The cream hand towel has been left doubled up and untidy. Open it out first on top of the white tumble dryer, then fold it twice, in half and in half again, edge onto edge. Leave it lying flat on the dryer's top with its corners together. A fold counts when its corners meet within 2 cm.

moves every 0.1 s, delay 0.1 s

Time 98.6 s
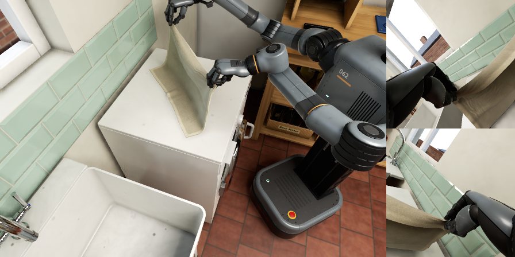C553 R473646512455588487415453477000t516534623i524550625m506549624r486543556e591658506 L515646408450587500587550500000t516467624i524451624m506451624r486458556e592616321

hold
hold
hold
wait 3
R496496498500500501500 L497496498500500502500
R490491496499500503500 L492492496500500503500
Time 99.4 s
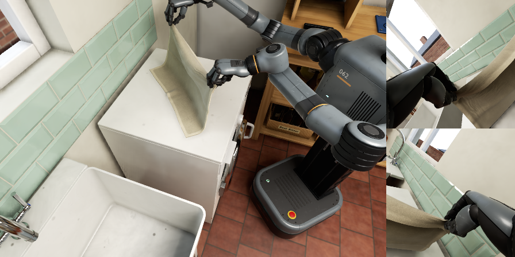C553 R473646512455588487415453477000t516534623i524550625m506549624r486543556e591658506 L515646408450587500587550500000t516467624i524451624m506451624r486458556e592616321

R484486494499501505500 L487487494500500505500
R478484491499502506500 L482483492500500507500
R473482489498502508500 L478482489500500508500e502495497
R469483487498502508500 L474484488500500508500e501496499
R466489486498502507500 L470489487500500507500e500500500
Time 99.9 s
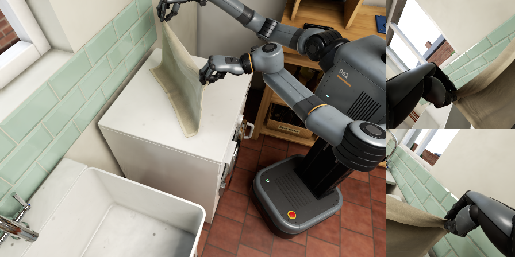C553 R463639509447583486419445480000t516534623i524551625m506549625r486543556e584655504 L507638404442581500581558499000t516466623i524451625m506451624r486458556e593615320

R464495486499502506500 L468496487500501505500
R466500486500502504500 L469500487500500504500
R470501487499502504500 L473502488500500504500
R478501490 L480502491
R485501493500501502500 L487501494501500502500
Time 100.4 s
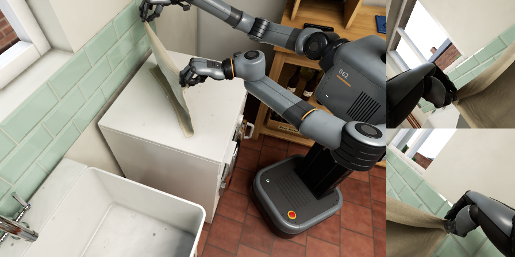C553 R445636502439578487424437484000t516534623i524551625m506550625r486543556e572650496 L490636397434576500576566499000t516466623i524450625m506450624r486458556e592618321

R493500496 L494500497
hold
L501499499
hold
hold
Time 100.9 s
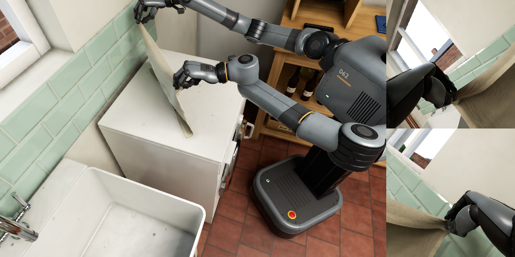C553 R440636500437577487425436485000t516534623i524551625m506550625r486543556e568650494 L487636396433574501574567500000t516466623i524450625m506450624r486458556e591619322

hold
hold
R500499500
hold
hold
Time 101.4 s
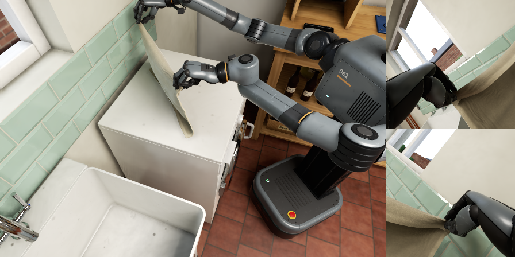C553 R440636500437577487425436485000t516534623i524551625m506550625r486543556e568650494 L487636396433574501574567500000t516466623i524450625m506450624r486458556e591619322

hold
hold
hold
hold
hold
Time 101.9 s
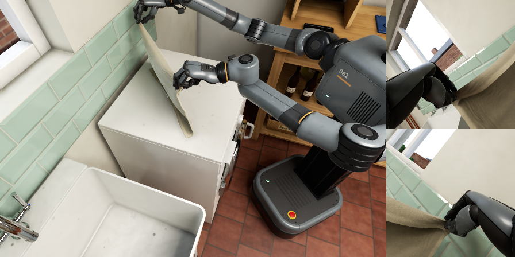C553 R440636500437577487425436485000t516534623i524551625m506550625r486543556e568650494 L487636396433574501574567500000t516466623i524450625m506450624r486458556e591619322

hold
hold
hold
hold
hold
hold
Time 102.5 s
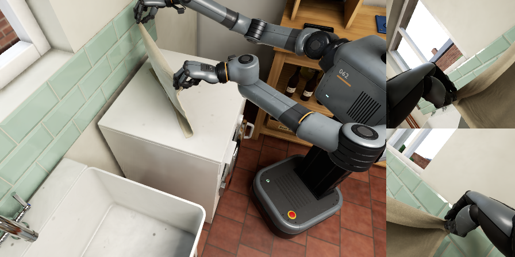C553 R440636500437577487425436485000t516534623i524551625m506550625r486543556e568650494 L487636396433574501574567500000t516466623i524450625m506450624r486458556e591619322

hold
hold
hold
hold
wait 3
R499492499500500501500 L499492500500500501500e501493501
